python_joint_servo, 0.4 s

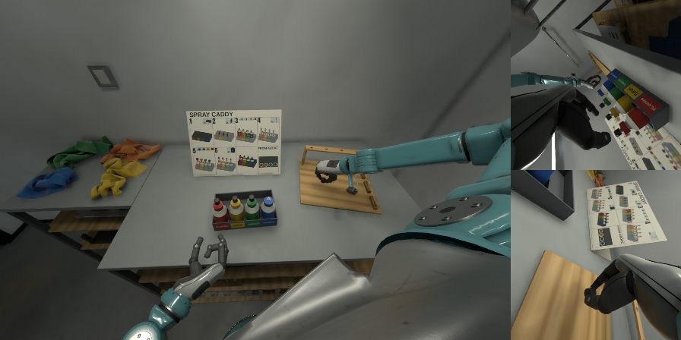R joints 29 96 -68 105 27 -13 41, 370 -542 84, 10 -29 -95, 95 30 0, 4, tips 15 34 124, 16 61 125, 7 45 63. L joints 34 36 -89 118 -63 -24 10, 352 -48 142, 91 -40 -9, 40 92 0, 23, tips 15 -20 124, 15 -74 125, 6 -44 74. Torso joints 376. Base. Head -32 45. Camera 115 -44 615, 60 -38 -70, -54 -84 0
right.servo_j([0.507, 1.684, -1.190, 1.826, 0.472, -0.222, 0.713])
right.gripper.move(0.004)
right.move_thumb(0.015, 0.034, 0.124)
right.move_index(0.016, 0.061, 0.125)
right.move_middle(0.007, 0.045, 0.063)
left.servo_j([0.601, 0.635, -1.550, 2.064, -1.108, -0.425, 0.170])
left.gripper.move(0.023)
left.move_thumb(0.015, -0.020, 0.124)
left.move_index(0.015, -0.074, 0.125)
left.move_middle(0.006, -0.044, 0.074)
torso.move(0.376)
base.move(0.000, 0.000, 0.000)
head.move(-0.565, 0.781)

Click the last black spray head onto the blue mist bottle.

right.servo_j([0.473, 1.707, -1.079, 2.041, 0.752, -0.267, 0.270])
right.gripper.move(0.000)
right.move_thumb(0.017, 0.050, 0.118)
right.move_index(0.018, 0.045, 0.119)
left.servo_j([0.595, 0.634, -1.545, 2.056, -1.119, -0.419, 0.179])
left.move_index(0.015, -0.073, 0.125)
torso.move(0.378)
head.move(-0.568, 0.779)
